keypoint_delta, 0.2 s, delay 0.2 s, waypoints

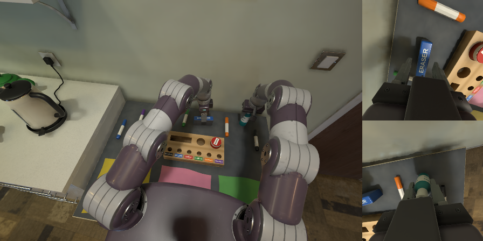R 362 728 546, 3 98 17, 99 0 -15, 40. L 124 731 550, 11 99 0, -1 0 -100, 55. Base. Head 10 55. Camera 1610, 0 82 58, 100 0 0

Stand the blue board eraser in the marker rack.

R499500500541501493463500505 L506532498500500505500500495 B500500500
